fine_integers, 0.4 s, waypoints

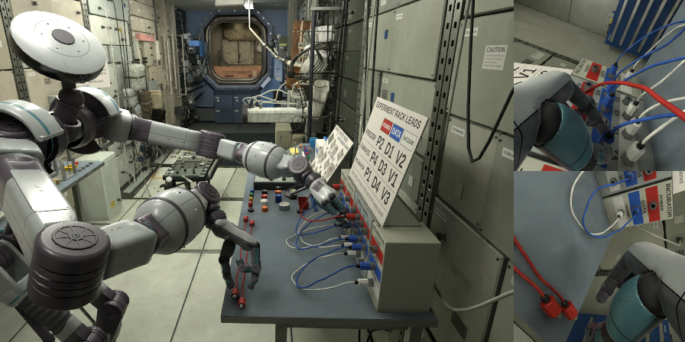R 660 -250 71, 2 -65 -76, 100 4 0, 19, tips 21 31 153, 23 85 155, 9 55 93. L 985 32 115, 66 -27 -70, -6 91 -41, 3, tips 25 -41 153, 32 -74 155, 9 -56 79. Base. Camera 745 -1047 653, -5 95 -32, 100 5 -1
65984,-25012,7095,17744,18422,-6568,1850,2121,3114,15301,2305,8539,15502,852,5470,9304,98526,3169,11460,-2604,23834,-4816,314,2546,-4130,15260,3192,-7390,15482,887,-5579,7871,0,0,0

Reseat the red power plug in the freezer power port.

66237,-25029,6873,17746,18444,-6600,1822,2137,3106,15303,2299,8519,15501,849,5477,9321,98130,3046,11352,-2627,23834,-4754,0,2464,-7209,14064,2922,-4412,14151,889,-5615,7869,36,-3,-4
